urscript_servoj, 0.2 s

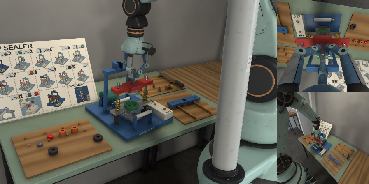R joints -14 14 114 -3 45 -48, 403 101 211, -1 -1 -100, 43 90 -1, 9, tips 0 -14 146, 12 6 146, -10 5 146. Torso joints 280. Base. Camera -325 650 571, 71 -57 -43, -60 -80 7
servoj([-0.2488, 0.2412, 1.9918, -0.0604, 0.7900, -0.8371])
rq_move(238)
set_thumb([0.000, -0.014, 0.146])
set_index([0.012, 0.006, 0.146])
set_middle([-0.010, 0.005, 0.146])
set_torso([0.280])
set_base([0.000, 0.000, 0.0000])

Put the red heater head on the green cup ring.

servoj([-0.2478, 0.2600, 2.0022, -0.0619, 0.7601, -0.8356])
rq_move(240)
set_thumb([0.000, 0.006, 0.134])
set_index([-0.011, -0.010, 0.129])
set_middle([0.013, -0.009, 0.127])
set_base([0.000, 0.000, -0.0001])
